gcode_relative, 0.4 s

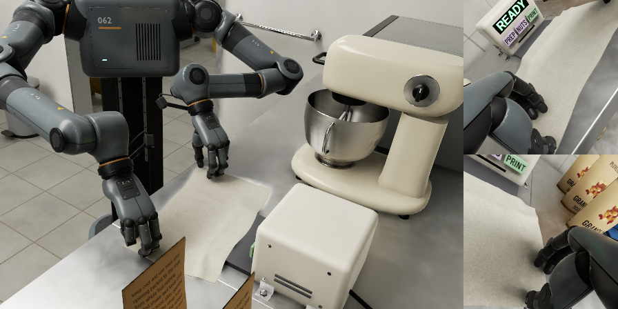R 712 -14 916, 1 0 -100, 92 38 0, 35, tips 16 21 123, 26 73 124, 6 73 124, -13 40 67. L 474 162 916, 1 -1 -100, -91 -42 -1, 35, tips 17 -21 123, 26 -73 125, 6 -73 124, -13 -40 67. Camera 1347 -31 1495, -82 24 -51, 24 97 7

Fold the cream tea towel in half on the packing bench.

T1 G91 G1 X-4.2 Y3.3 Z0.7 A0.0 B0.0 C0.0 S22.1
T1 M100 (thumb) 0.1 6.0 -0.5
T1 M100 (index) -0.2 -7.5 -0.1
T1 M100 (middle) 0.0 -8.6 -0.1
T2 G91 G1 X3.9 Y-2.6 Z1.0 A0.0 B0.0 C0.0 S21.7
T2 M100 (thumb) -0.4 -6.1 -0.1
T2 M100 (index) -0.3 8.8 -0.4
T2 M100 (middle) 0.0 9.0 -0.1
